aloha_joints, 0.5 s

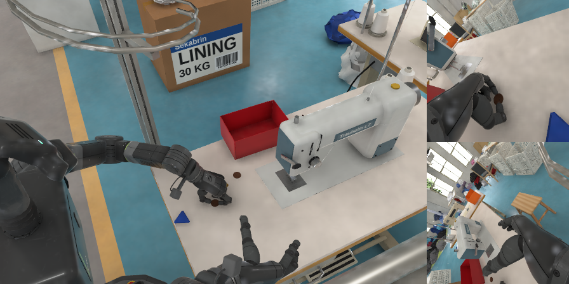R joints 51 50 -12 141 -132 90 -41, 474 -195 1080, 61 76 -24, 66 -65 -39, 96, tips 15 -12 123, 21 106 124, 4 106 125, -13 107 122, -28 104 102. L joints 41 37 -44 116 40 -74 19, 469 108 756, 1 0 -100, -82 57 -1, 12, tips 17 -28 106, 18 -65 107, 6 -44 64, -10 -41 57, -22 -41 52. Torso joints 205. Camera 276 -457 1726, 23 63 -75, 91 -41 -6
[0.718, 0.638, -0.773, 2.029, 0.692, -1.296, 0.333, 0.12, 0.017, -0.028, 0.106, 0.018, -0.065, 0.107, 0.006, -0.044, 0.064, -0.010, -0.041, 0.057, -0.022, -0.041, 0.052, 0.887, 0.876, -0.210, 2.462, -2.299, 1.569, -0.716, 1.00, 0.015, -0.012, 0.123, 0.021, 0.106, 0.124, 0.004, 0.106, 0.125, -0.013, 0.107, 0.122, -0.028, 0.104, 0.102, 0.205]

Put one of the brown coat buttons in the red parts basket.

[0.765, 0.638, -0.752, 2.063, 0.734, -1.364, 0.351, 0.00, 0.018, -0.031, 0.105, 0.018, -0.063, 0.106, 0.006, -0.044, 0.064, -0.010, -0.042, 0.057, -0.021, -0.041, 0.052, 0.887, 0.876, -0.210, 2.462, -2.299, 1.569, -0.716, 1.00, 0.015, -0.012, 0.123, 0.021, 0.106, 0.124, 0.004, 0.106, 0.125, -0.013, 0.107, 0.122, -0.028, 0.104, 0.102, 0.205]
